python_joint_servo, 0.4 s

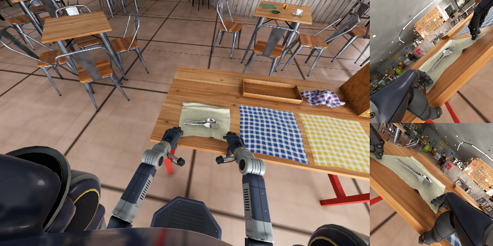R joints 10 -11 -14 103 7 -42 -13, 458 -138 1, 24 5 -97, 95 20 25, 85, tips 15 -1 125, 21 100 126, 4 99 125, -13 97 121, -28 99 105. L joints 1 -18 -8 103 6 -27 -10, 445 122 -2, 37 -7 -93, -91 19 -38, 64, tips 15 -9 125, 21 -88 125, 4 -89 125, -12 -85 122, -28 -87 109. Torso joints 589. Base. Head 12 54. Camera 102 14 660, 57 12 -81, 20 -98 0
right.servo_j([0.178, -0.188, -0.242, 1.806, 0.128, -0.740, -0.225])
right.gripper.move(0.085)
right.move_thumb(0.015, -0.001, 0.125)
right.move_index(0.021, 0.100, 0.126)
right.move_middle(0.004, 0.099, 0.125)
right.move_ring(-0.013, 0.097, 0.121)
right.move_little(-0.028, 0.099, 0.105)
left.servo_j([0.016, -0.308, -0.146, 1.800, 0.106, -0.468, -0.179])
left.gripper.move(0.064)
left.move_thumb(0.015, -0.009, 0.125)
left.move_index(0.021, -0.088, 0.125)
left.move_middle(0.004, -0.089, 0.125)
left.move_ring(-0.012, -0.085, 0.122)
left.move_little(-0.028, -0.087, 0.109)
torso.move(0.589)
base.move(0.000, 0.000, 0.000)
head.move(0.201, 0.949)

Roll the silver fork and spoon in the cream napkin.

right.servo_j([0.166, -0.269, -0.218, 1.805, 0.181, -0.594, -0.294])
right.gripper.move(0.075)
right.move_thumb(0.015, 0.004, 0.124)
right.move_index(0.021, 0.091, 0.125)
right.move_middle(0.004, 0.093, 0.125)
right.move_ring(-0.013, 0.089, 0.121)
right.move_little(-0.028, 0.090, 0.109)
left.servo_j([-0.014, -0.343, -0.118, 1.780, 0.157, -0.371, -0.222])
left.gripper.move(0.042)
left.move_thumb(0.015, -0.019, 0.124)
left.move_index(0.021, -0.081, 0.125)
left.move_middle(0.004, -0.084, 0.125)
left.move_ring(-0.012, -0.081, 0.122)
left.move_little(-0.028, -0.083, 0.109)
head.move(0.199, 0.949)
